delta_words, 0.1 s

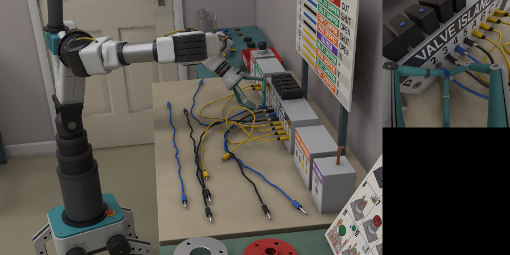R 223 838 1782, 68 66 -31, -73 57 -38, 13, tips 0 -11 168, 12 7 169, -12 6 168. Base. Camera 877, -3 45 89, 100 6 0

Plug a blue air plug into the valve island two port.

R right 2 away 1 close 12t500500499i491496496m509496495 B500500500
